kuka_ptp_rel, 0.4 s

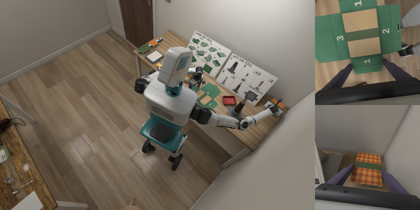R joints 45 54 -16 37 -117 41 -20, 627 -730 58, 72 -26 -64, -34 -94 0, 107. L joints 66 0 -73 71 -118 97 -43, 475 -44 12, 0 0 -100, -95 32 0, 121. Torso joints 316. Base. Camera -552 -260 1365, 44 27 -85, 51 -86 -1

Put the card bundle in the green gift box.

R: PTP_REL {A1 -0.67, A2 1.02, A3 -0.16, A4 2.28, A5 -0.59, A6 0.95, A7 2.13}
R: GRIP(101.4)
L: PTP_REL {A1 0.00, A2 0.02, A3 0.00, A4 0.07, A5 0.00, A6 0.02, A7 0.04}
L: GRIP(114.9)
